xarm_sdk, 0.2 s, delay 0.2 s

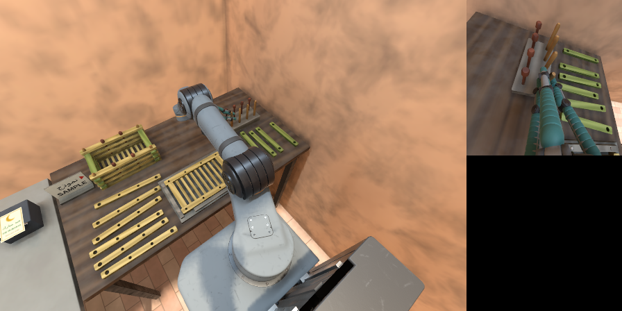R 656 -351 96, 0 -82 -57, -50 -50 71, 18. Base. Camera -1 125 861, 48 -35 -80, -59 -80 0
arm.set_servo_cartesian([656.1, -351.3, 95.6, 128.8, -24.1, -17.9])
arm.set_gripper_position(117)
base.move(0.0, 0.0, 0.0)

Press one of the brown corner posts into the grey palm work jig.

arm.set_servo_cartesian([651.5, -344.0, 147.9, 128.6, -24.2, -18.0])
arm.set_gripper_position(11)
base.move(0.0, 0.1, 0.0)
